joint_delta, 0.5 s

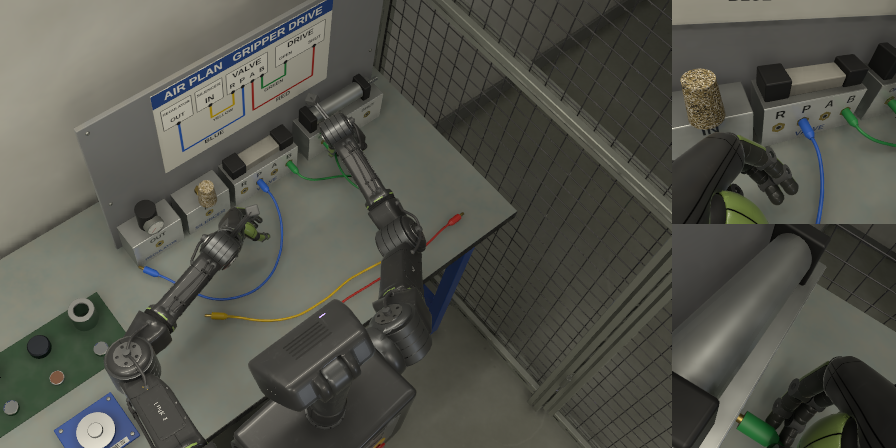R joints 44 44 -14 59 19 -89 84, 546 -576 54, 21 20 -96, -5 -98 -21, 4, tips 13 35 124, 24 58 125, 6 51 126, -10 41 57, -22 41 52. L joints 79 -5 -91 72 62 -45 91, 478 -262 125, -28 -60 -75, -96 20 19, 30, tips 15 -24 124, 24 -69 125, 6 -69 125, -10 -40 66, -21 -39 60. Torso joints 466. Base. Camera -229 342 1856, 30 -38 -88, -70 -71 6

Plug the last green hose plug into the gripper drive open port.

R554484511418526521463496t504519493i498491497m499491495r499503498l500500500 L499499500495504502495500t500501500m500499500r500500500l501500499 B500500500
